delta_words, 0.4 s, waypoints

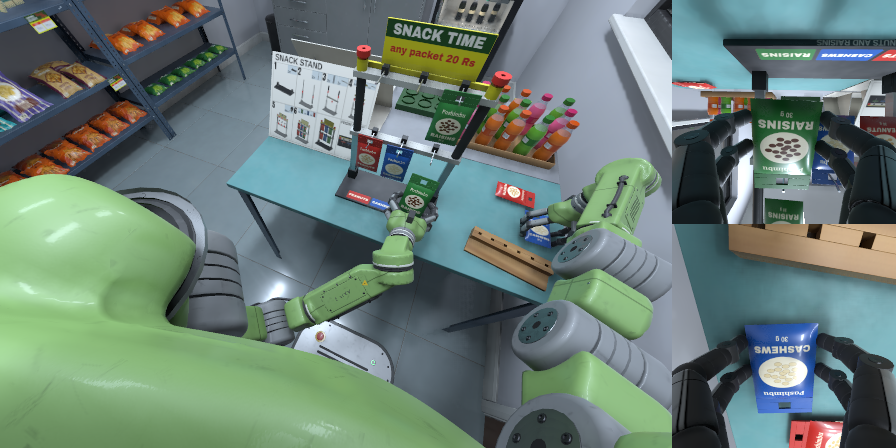R 642 627 339, 0 100 0, -92 0 40, 70, tips 19 -45 146, 18 41 147, -18 42 147, -18 -44 147. L 218 523 373, 41 35 84, -90 0 44, 70, tips 18 45 147, 18 -41 146, -18 -42 146, -18 44 147. Base. Camera 644, 0 86 51, 100 0 0

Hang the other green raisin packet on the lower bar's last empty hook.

R right 0 close 15t500505500i500492499m500492499r500509499 L right 3 up 27 away 8 ccw 1 close 15t500495500i500509499m500509500r500491499 B500500500
